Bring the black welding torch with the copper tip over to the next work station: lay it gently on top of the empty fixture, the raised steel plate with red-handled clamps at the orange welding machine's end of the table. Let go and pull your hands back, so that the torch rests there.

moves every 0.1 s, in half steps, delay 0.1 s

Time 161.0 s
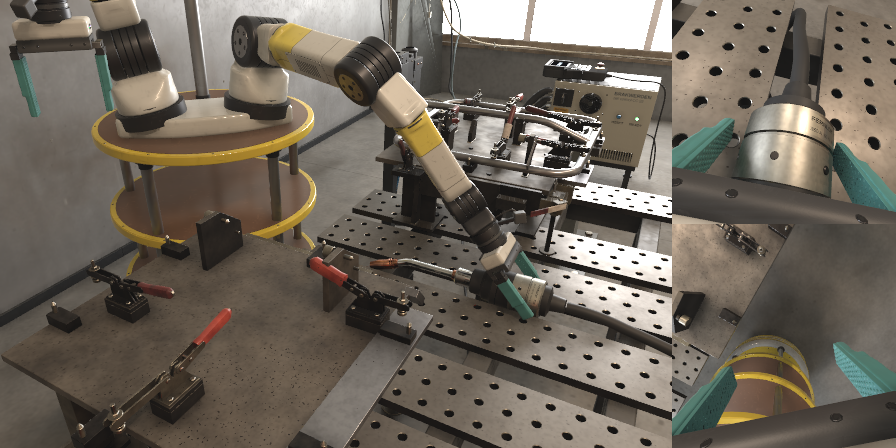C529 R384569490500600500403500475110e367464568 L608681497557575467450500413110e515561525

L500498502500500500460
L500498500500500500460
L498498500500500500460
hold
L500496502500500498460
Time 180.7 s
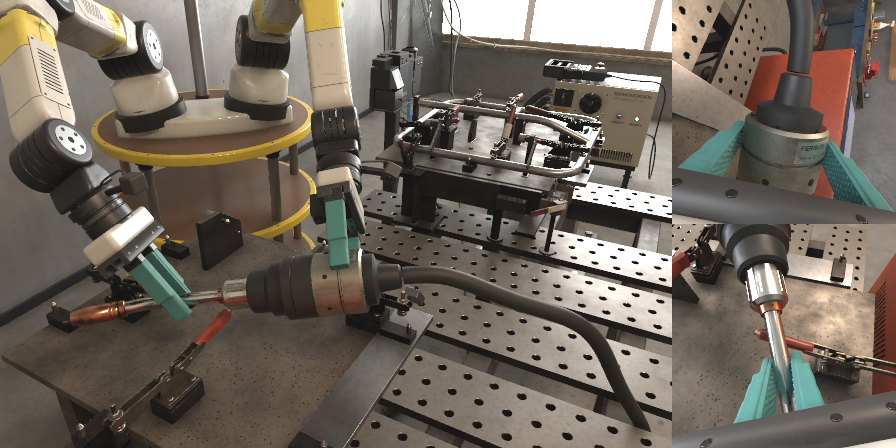C529 R447617409558580483489487401017e376521493 L503603404503546411477414455085e489508527

R495480522504512506500 L494480496476518504500
R494480524504514506500 L494478496476518506500
R496480528504516506500 L494480496480518507500
R496482530504516506500 L492482495482520507500
R498484530504516506500 L492484493484520507500
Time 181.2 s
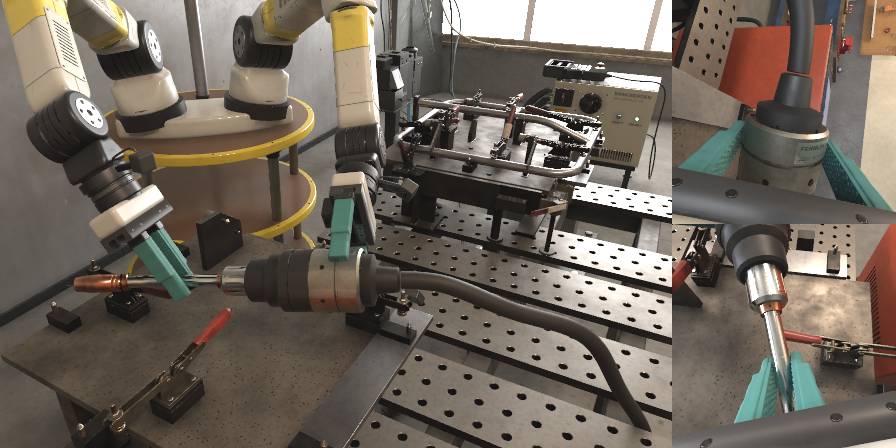C529 R446612414550584478478488403017e379510499 L502601403487531406479406472085e502516529

R498486530504518504500 L491484491488518507500
R502486532506520504500 L491486491494520506500
R502488534506520506500 L491486489498522504500
R508490537506522506500 L491492489502522504500
R508492539506524506500 L489494487504522502500
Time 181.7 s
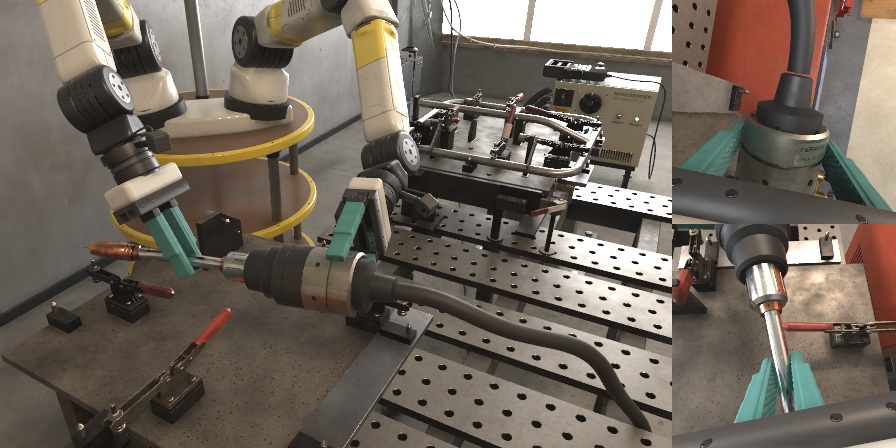C529 R447609422542587474462490408017e386499507 L500601401467528410482404478085e508524529

R510494535506524506500 L487496487504522500500
R510498531504522504500 L489498487506522498500
R510502525504518502500 L489502487506518496500
R507506520504516502500 L487502485504514494500
R505512514504512500500 L489506485505510492500
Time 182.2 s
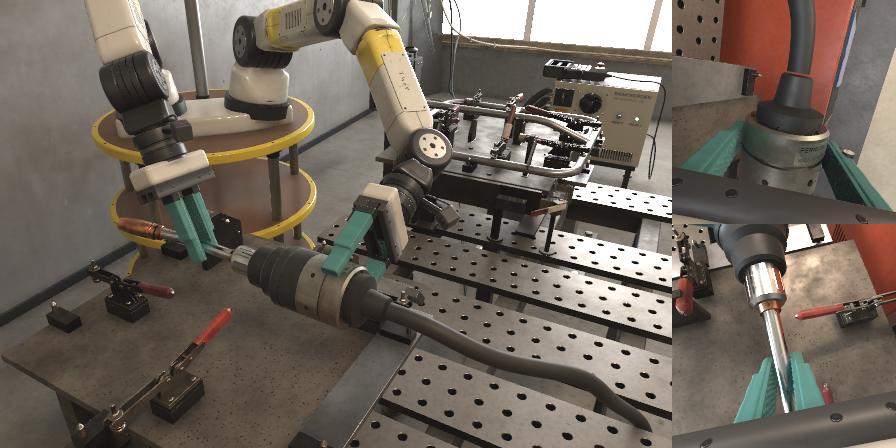C529 R450608430532590470444492417018e398493515 L499604398450538422477407470085e504532523

R505520508502508498500 L491510487507506488500
R502528504 L491516489507502484500
R502532506502504498500 L491520489509502485500
R502534504 L491524489509502483500
R504536504500504498500 L493526488509500483500
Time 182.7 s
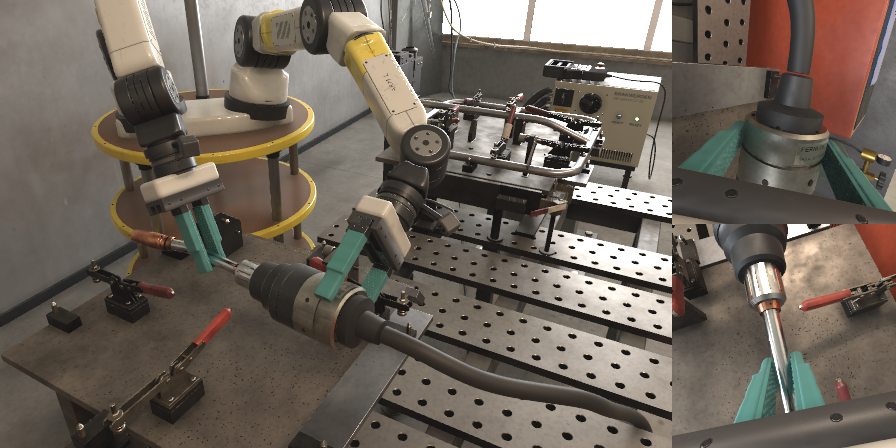C529 R452615432531590469438494421018e401495513 L498611396451554432465416459085e497538517

R502532502 L495524490509498483500
R502530502502502498500 L495520492507496482500
R500530502502500498500 L496518494505496482500
R500530500500500496500 L498518496505496482500
R502530500 L500516496503496482500
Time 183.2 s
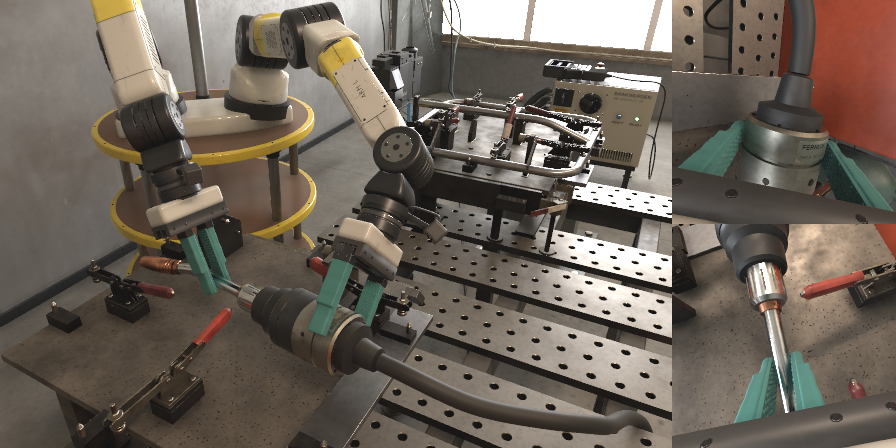C529 R452625431531590470437496423017e401501508 L498620395463571439453430447085e488541512

R500528500498500496500 L500514494501496482500
R502522502 L500512496501496484500
R500518500500500498500 L500508498499498488500
R502514502500500496500 L502504498497500492500
R502512502 L502502498496500494500
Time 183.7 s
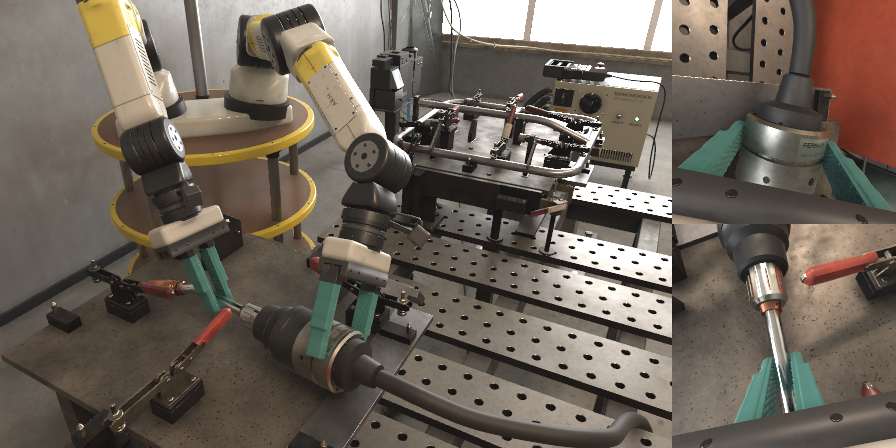C529 R453633431534589470437497422017e399506504 L498627394477579443446441440085e481542510

R498508502 L498500498494500494500
R500506504502500498500 L500498500
R500504504 L500502500496500498500
R500504504502500498500
hold
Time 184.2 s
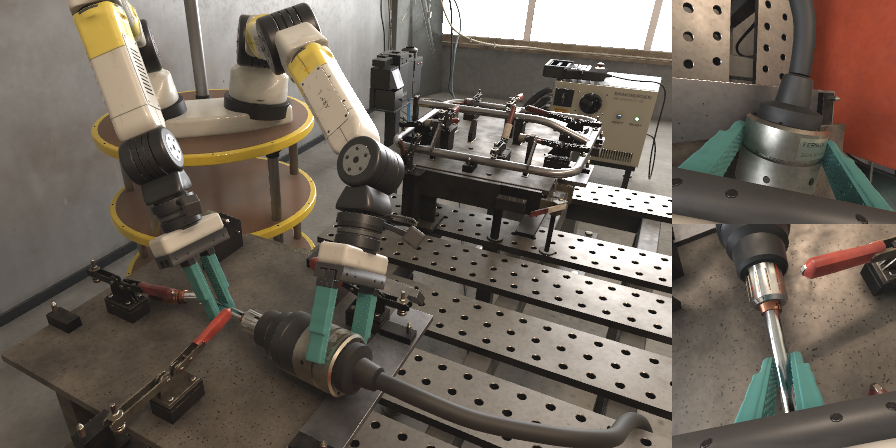C529 R453636431536589470437499422017e397509501 L498628394481580443444443439085e479542509

hold
L500488506500500500500
hold
hold
hold
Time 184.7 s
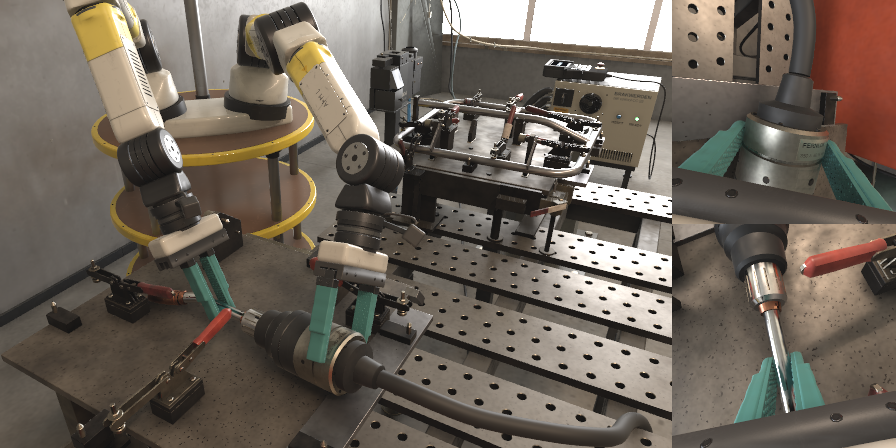C529 R453636431536589471437500422017e396509501 L498628395481581445444445438084e479542509

L499486508500500500500
hold
hold
hold
L496488500496500500514
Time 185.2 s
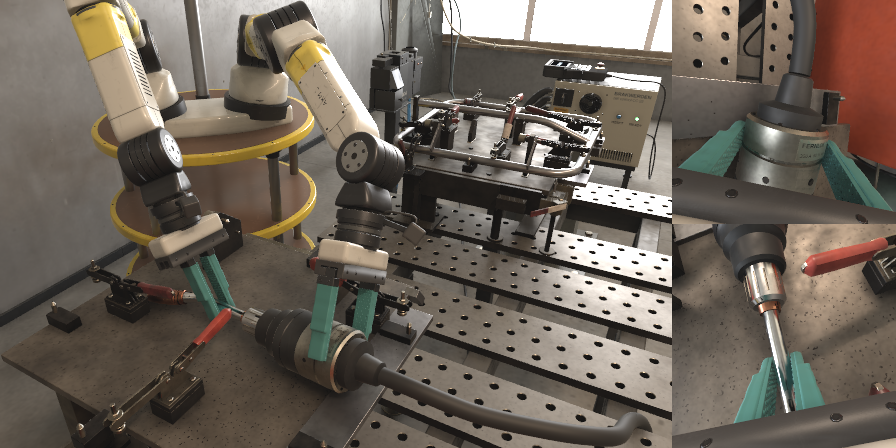C529 R453636431536589471437500422018e396509501 L499628395482582446444446437084e478541509

L496498498496500500505
hold
L498498500496502502500
R500500502500500500515 L500500502496502502504
L500504502498500500500
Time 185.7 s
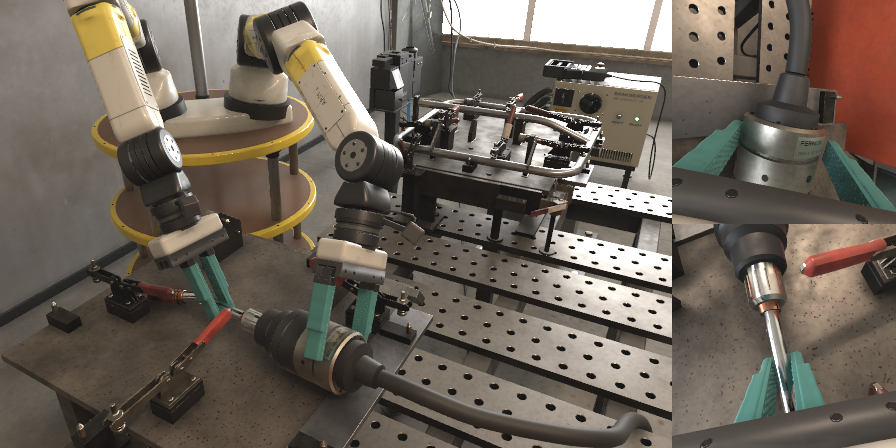C529 R453636431536589471437500422017e396509501 L498627395481581445443445438090e478541509

hold
hold
hold
hold
R500500504500502500519 L502506504498500500503
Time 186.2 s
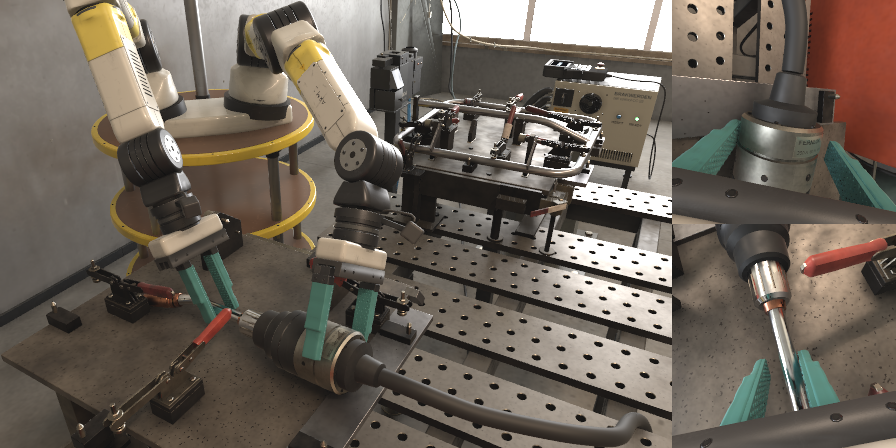C529 R453636431536589471437500422033e396510501 L498627395481581445443445438095e478541509

L504502504494500502500
R498498500500500500500 L507496509494498502500
R496488504 L509480519
R489472509 L508460533
R483454515 L503440542
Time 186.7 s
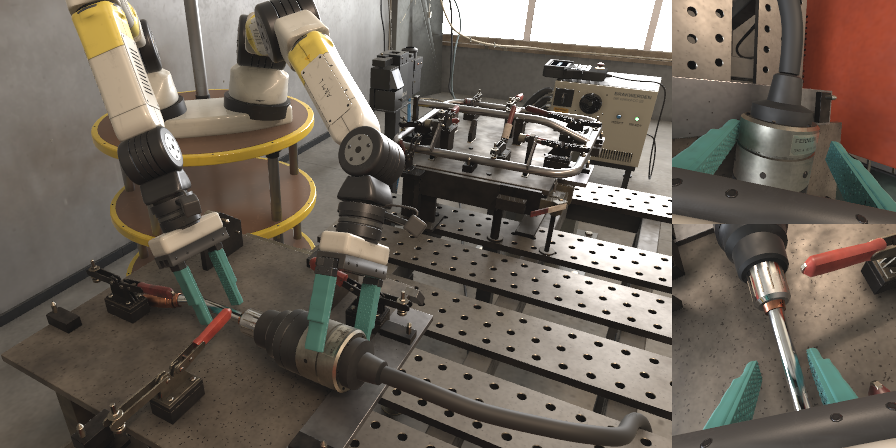C529 R453635432536589471437500422052e396509502 L499624397481579442444443440098e479537511

R477440519 L499432550500500498512
R474430526 L492430556
R472422534 L488430557
R471420544 L484432557
R473424548500500500530 L484436555
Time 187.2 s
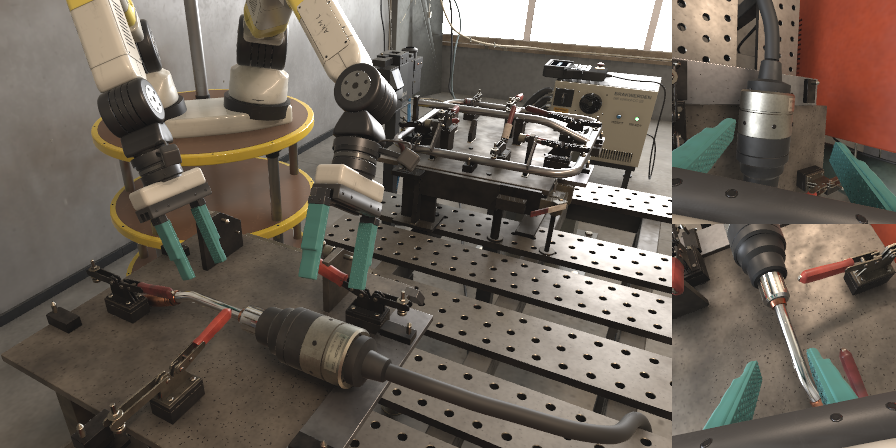C529 R446616439536588470437500422052e390495511 L497605411481579442444443440110e476512520

R477432547 L485440549e493444540
R481438543 L485448543
R484448537 L488456537
R486458533 L488464531
R491472521 L491476521
